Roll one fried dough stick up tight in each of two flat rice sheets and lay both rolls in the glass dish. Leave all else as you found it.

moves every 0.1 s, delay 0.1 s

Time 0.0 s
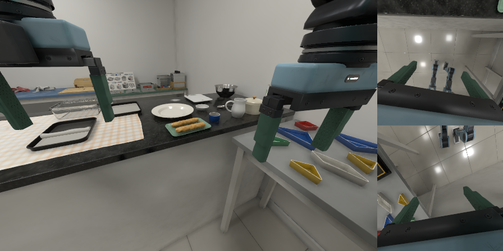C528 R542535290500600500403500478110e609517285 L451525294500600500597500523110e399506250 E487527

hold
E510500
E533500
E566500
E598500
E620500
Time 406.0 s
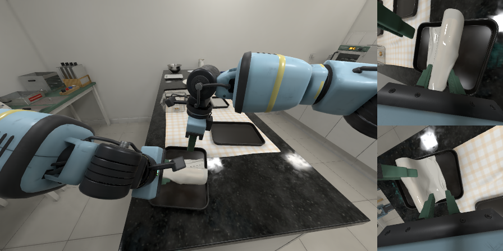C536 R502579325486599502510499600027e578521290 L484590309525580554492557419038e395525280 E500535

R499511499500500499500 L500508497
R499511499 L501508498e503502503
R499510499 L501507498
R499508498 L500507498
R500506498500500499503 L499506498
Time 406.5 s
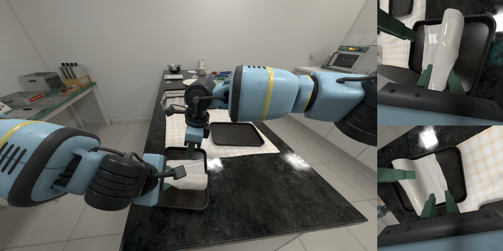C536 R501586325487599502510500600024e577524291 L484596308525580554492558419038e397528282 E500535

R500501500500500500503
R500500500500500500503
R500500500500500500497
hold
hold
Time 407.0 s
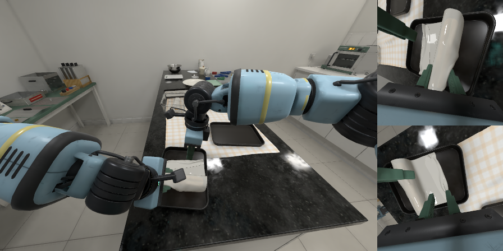C536 R501587324488599502510500600024e577524291 L484597307525580554492557419038e396529282 E500535

R498500499498499500497
R496501499495498499500
R494503500492497499497
R493504500491497499500
R493506498491497499497
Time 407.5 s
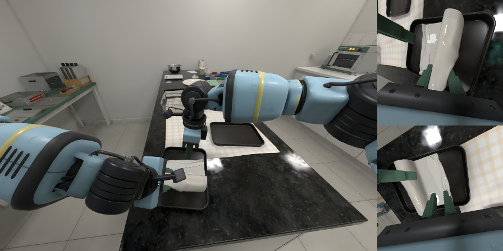C536 R499588324489599494507506600018e574526292 L484597307525580554492557419038e396529282 E500535

R492508496490496498500
R490510496489496498497
R489512496489496499500
R490513494490496498497
R491513493491497497500
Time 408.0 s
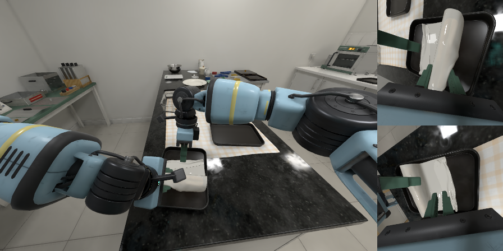C536 R495593322492596474501526597012e563534295 L484597307525580554492557419038e397529282 E500535

R492513493493497498500
R494513494495497498500
R497508496
R499503498499500500500
hold
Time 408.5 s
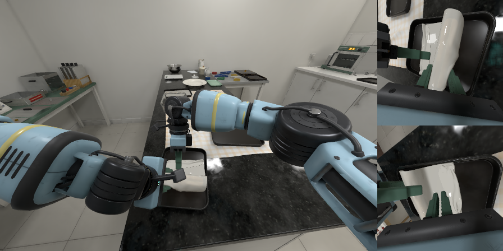C536 R491599319498593463497537593007e554540295 L484597307525580554492557418038e396529282 E500535

hold
hold
hold
R501502500
R502504500
R502504500
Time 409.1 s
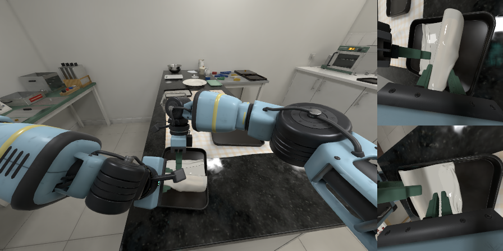C536 R491599319498593463497537593007e555540295 L484597307525580554492557419038e396529282 E500535

R501503501
R500503501
R499504500
R499504500
R500500500
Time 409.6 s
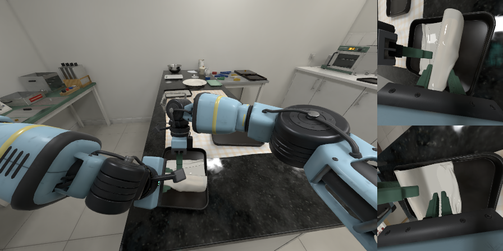C536 R491601319497593463497537593007e555541295 L484597307525580554492557419038e396529282 E500535

hold
hold
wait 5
R500501500
R500501502
R500501504
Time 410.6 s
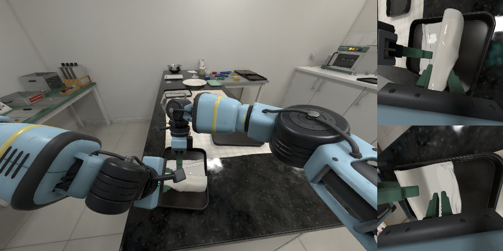C536 R491601319497593463497537593007e555541295 L484597307525580554492557419038e396529282 E500535

R500502505
R500502506
R500501506
R500501506
R500502506
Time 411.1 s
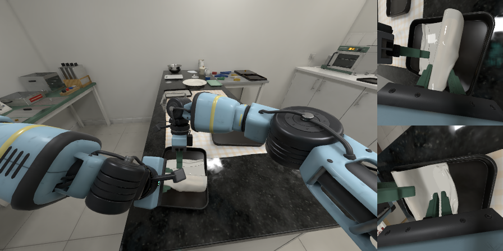C536 R491601322497593463497537593007e553542295 L484597307525580554492557419038e396529282 E500535

R500502506
R500501507
R500501507
R500502507
R500502506
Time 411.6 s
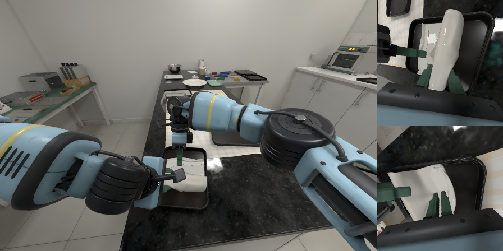C536 R491601325497593463497537593007e550543295 L484597307525580554492557419038e396529282 E500535

R500501505
hold
hold
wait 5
R500501502
R500501504
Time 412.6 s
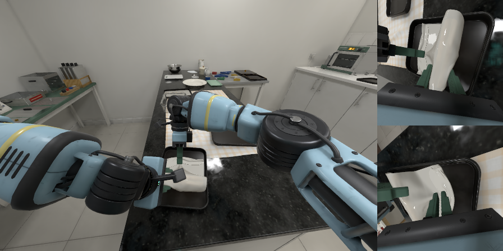C536 R491601327498593463497537593007e548543295 L484597307525580554492557419038e396529282 E500535

R500501506
R500501507
R500501506
R500501506
R500501506
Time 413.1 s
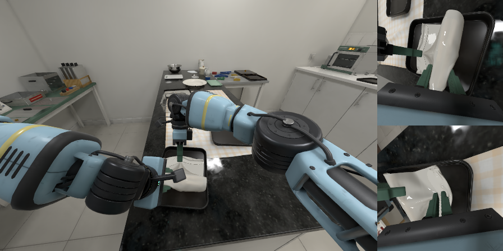C536 R491601329497593463497537593007e545544294 L484597307525580554492557419038e396529282 E500535

R500501506
R500501507
R500501507
R500501506
R500501506
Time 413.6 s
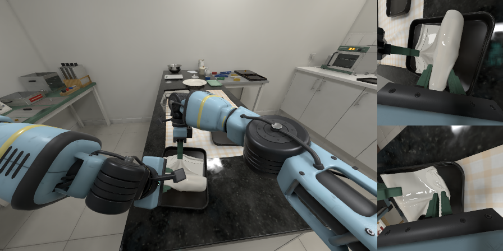C536 R491601333497593463497537593007e540546293 L484597307525580554492557419038e396529282 E500535

R500501505
hold
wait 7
R500500501
hold
hold
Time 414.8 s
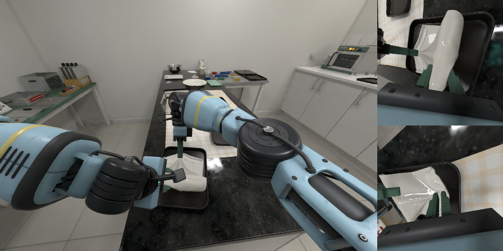C536 R491601334498593463497537593007e536547292 L484597307525580554492557419038e396529282 E500535

R500500501
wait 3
R500500500
hold
R500499500
hold
R500498500
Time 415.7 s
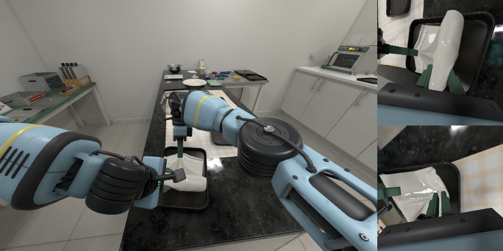C536 R491601334498593463497537593007e537546292 L484597307525580554492557419038e396529282 E500535

R499495498
R499492496
R499490492
R499490490
R499493493
